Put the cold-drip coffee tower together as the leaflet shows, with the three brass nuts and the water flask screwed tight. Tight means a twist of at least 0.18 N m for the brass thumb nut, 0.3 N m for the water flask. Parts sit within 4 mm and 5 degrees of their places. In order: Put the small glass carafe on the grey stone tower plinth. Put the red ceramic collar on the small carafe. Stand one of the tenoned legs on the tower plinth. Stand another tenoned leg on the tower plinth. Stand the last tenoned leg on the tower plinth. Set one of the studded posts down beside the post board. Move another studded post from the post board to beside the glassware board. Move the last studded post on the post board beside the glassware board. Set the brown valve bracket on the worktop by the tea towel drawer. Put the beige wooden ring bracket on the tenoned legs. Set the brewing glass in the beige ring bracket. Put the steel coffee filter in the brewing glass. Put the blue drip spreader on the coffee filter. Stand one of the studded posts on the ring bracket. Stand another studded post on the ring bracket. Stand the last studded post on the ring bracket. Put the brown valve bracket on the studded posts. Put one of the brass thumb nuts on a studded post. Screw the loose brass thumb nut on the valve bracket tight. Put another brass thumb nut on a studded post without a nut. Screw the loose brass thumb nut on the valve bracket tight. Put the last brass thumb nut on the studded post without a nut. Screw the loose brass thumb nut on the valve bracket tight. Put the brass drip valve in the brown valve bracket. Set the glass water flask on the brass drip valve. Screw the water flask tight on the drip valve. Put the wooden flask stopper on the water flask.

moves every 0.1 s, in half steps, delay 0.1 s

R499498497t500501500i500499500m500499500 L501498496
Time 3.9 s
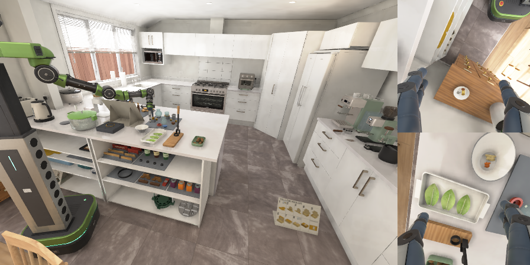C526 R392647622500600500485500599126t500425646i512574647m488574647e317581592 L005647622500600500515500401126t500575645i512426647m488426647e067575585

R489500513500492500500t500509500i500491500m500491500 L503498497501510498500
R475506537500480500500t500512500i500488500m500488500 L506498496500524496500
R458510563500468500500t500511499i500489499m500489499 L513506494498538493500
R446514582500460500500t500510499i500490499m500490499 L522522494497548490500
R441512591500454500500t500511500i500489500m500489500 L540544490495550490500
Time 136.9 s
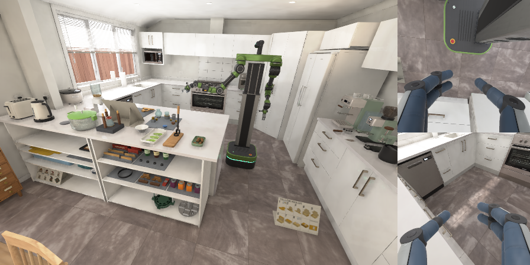C526 R460631861459560569586500551049t500466646i512533646m488532646e583615831 L751710812501600500526500597040t500529645i512472646m488472646e770609865

hold
R501496503502504501500
R494488504504516501500
R487480506506530502500
R487478506503528503500
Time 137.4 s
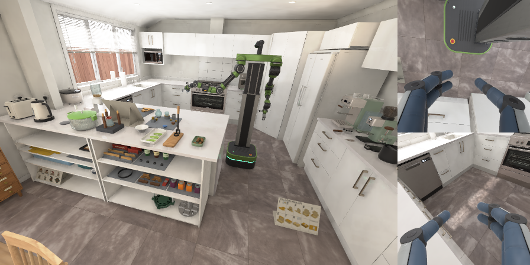C526 R460630862462559572588500547049t500466646i512533646m488532646e582615831 L751710812501600500526500597040t500529645i512472646m488472646e770609865

hold
hold
hold
hold
hold
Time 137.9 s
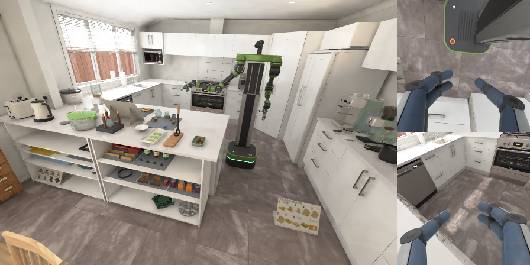C526 R458628863469558576593500538049t500466646i512533646m488532646e577611829 L751710812501600500526500597040t500529645i512472646m488472646e770609865

hold
hold
hold
R504496500
hold
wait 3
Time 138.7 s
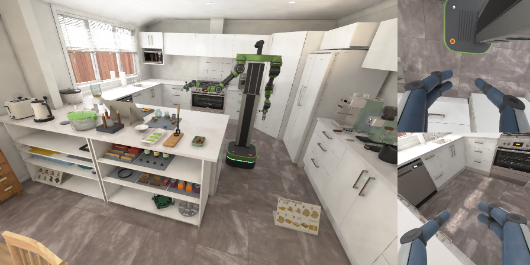C526 R458628863469558576593500538049t500466646i512533646m488532646e577611829 L751710812501600500526500597040t500529645i512472646m488472646e770609865

B499499501
B498496502
B495491505
B493486507
B490481510
B488476512
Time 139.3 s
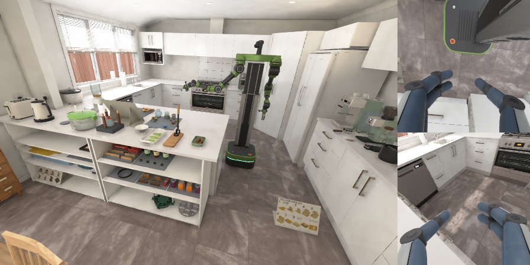C526 R456628862468557575592500539049t500466646i512533646m488532646e575611830 L749710815500600500524500597040t500529645i512472646m488472646e767609868

B485471515
B483467518
B481463520
B479459522
B477455524
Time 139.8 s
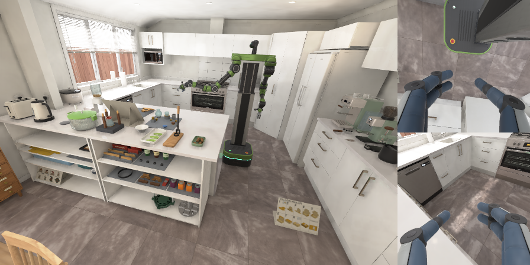C526 R442628860464558573590500544049t500466646i512533646m488532646e562611834 L737710829500600500519500598040t500529645i512472646m488472646e752609883

B475451527
B474448528
B472445530
B471442531
B469439533
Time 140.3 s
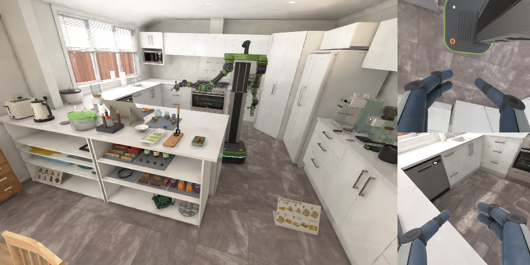C526 R419628854457558570585500552049t500466646i512533646m488532646e541611839 L715710851500600500510500600040t500529645i512472646m488472646e726609906

B469437533
B468435535
B467433535
B466432536
B466432536
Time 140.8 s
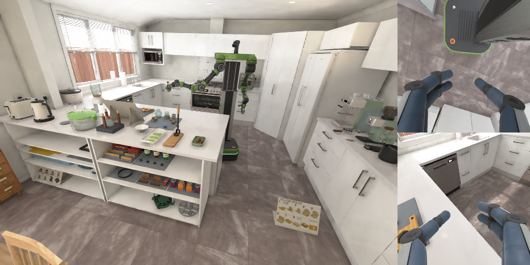C526 R391628842449558564578500562049t500466646i512533646m488532646e514611843 L685710877500600500497500600040t500529645i512472646m488472646e689609932

B467431537
B466431537
B466432537
B467433536
B468434535
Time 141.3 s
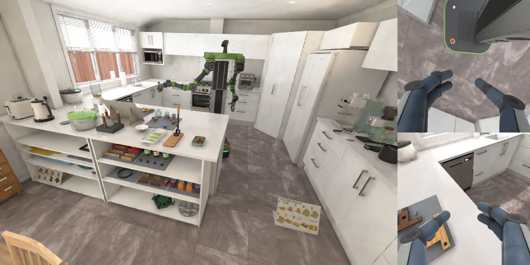C526 R362628827441558556569500572049t500466646i512533646m488532646e484611844 L649710899500600500484500599040t500529645i512472646m488472646e646609955

B468435534
B468437534
B469439533
B471441531
B472444529
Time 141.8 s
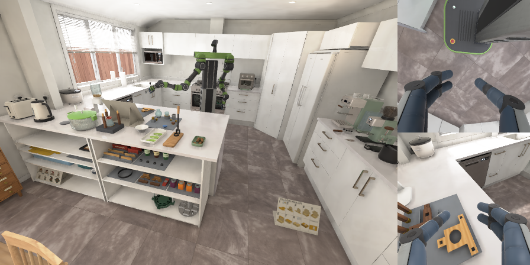C526 R337628809434558549560500580049t500466646i512533646m488532646e456611841 L613710916501600500472500596040t500529645i512472646m488472646e603609971

B474448528
B475451527
R504496500 B477455525
B479458522
B481463520
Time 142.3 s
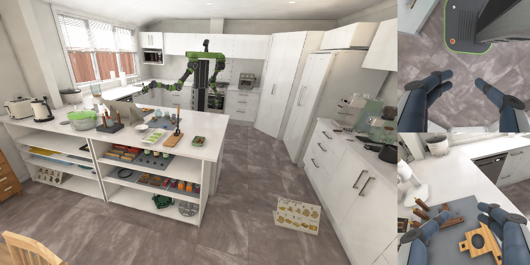C526 R319628792430558542552500586049t500466646i512533646m488532646e434611836 L583710926500600500463500593040t500529645i512472646m488472646e567609980

B483467518
B485472515
B488476513
B490481510
B492486508
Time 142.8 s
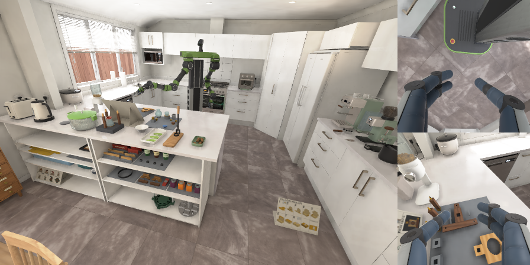C526 R308628781428558538546500589049t500466646i512533646m488532646e421611832 L564709931501600500457500590040t500529645i512472646m488472646e545609983

B495491505
B498495503
hold
hold
hold
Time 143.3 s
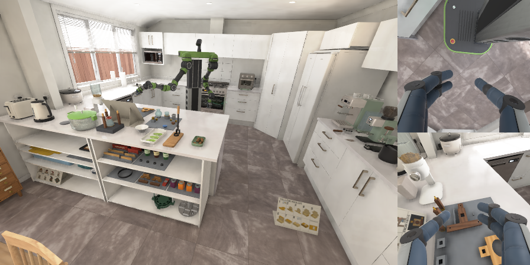C526 R306628778427558536545500589049t500466646i512533646m488532646e418611830 L559710932500600500456500590040t500529645i512472646m488472646e539609984

hold
hold
hold
B497495503
B490483509
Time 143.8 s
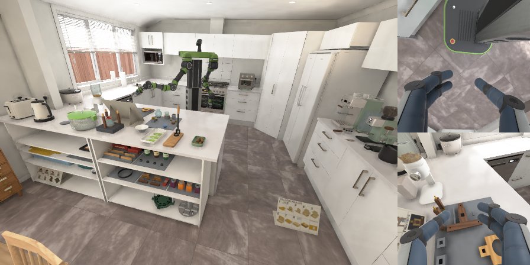C526 R306628778427558536545500589049t500466646i512533646m488532646e417611830 L559710932500600500456500590040t500529645i512472646m488472646e539609984

B482469517
B476458523
B472451526
B470447528
B471449527
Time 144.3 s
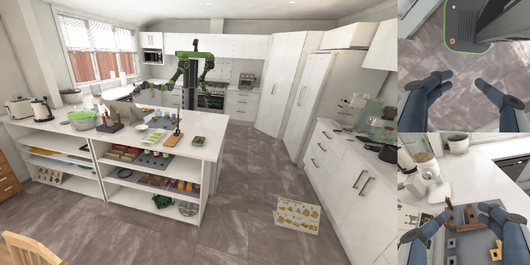C526 R297628767425557532539500592049t500466646i512533646m488532646e404610826 L540710936500600500450500587040t500529645i512472646m488472646e517609987

B475455524
B481466519
B489480512
hold
hold
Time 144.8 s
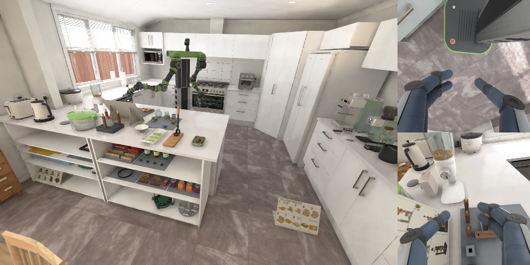C526 R284629752423558526532500595049t500466646i512533646m488532646e389611820 L513709939501600500444500583040t500529645i512472646m488472646e487609988

hold
hold
hold
hold
hold
